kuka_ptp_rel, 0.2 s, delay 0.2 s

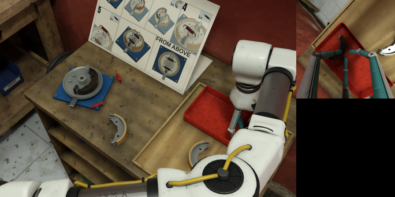R joints 119 63 -122 70 -88 81 85, 606 -540 34, 3 -18 -98, -18 97 -18, 27, tips 0 -21 200, 17 10 200, -16 10 199. Torso joints 255. Base. Camera 43 -523 858, 52 28 -81, 47 -88 0

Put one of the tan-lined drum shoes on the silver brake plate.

PTP_REL {A1 2.32, A2 0.32, A3 0.68, A4 0.51, A5 -0.24, A6 2.83, A7 -0.20}
GRIP(25.9)
